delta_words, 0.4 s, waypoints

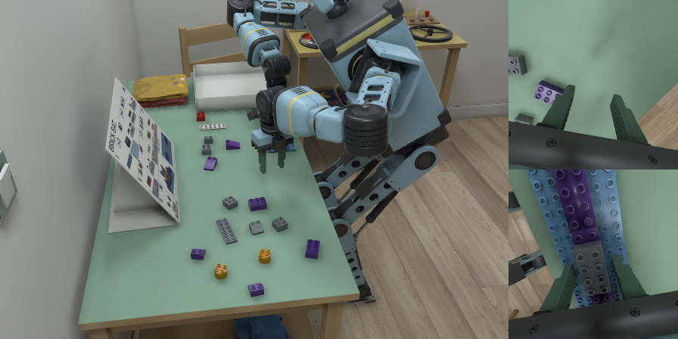R 66 853 1504, 0 100 0, -99 0 -12, 49. L 41 805 1169, 0 100 0, 89 1 46, 48. Base. Camera 893, -1 57 82, 100 1 0

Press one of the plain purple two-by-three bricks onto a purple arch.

R left 8 up 35 near 5 ccw 6 L right 13 down 4 near 41 tipaway 3 cw 7 tipleft 1 B500500500
